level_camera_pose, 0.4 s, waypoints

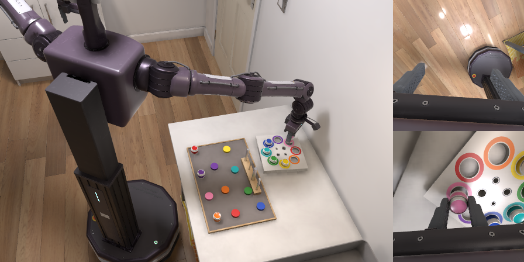R 450 1237 994, -1 100 0, -62 0 -78, 31. L -553 959 1447, 0 100 0, 92 0 -38, 110. Base. Camera 1302, 1 77 64, 100 -2 0
R612809499499600500438500422031 L362740612500600500592500462110 B500500500

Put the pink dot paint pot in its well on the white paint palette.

R613810498500600500438500422022 L361740612500600500592500462110
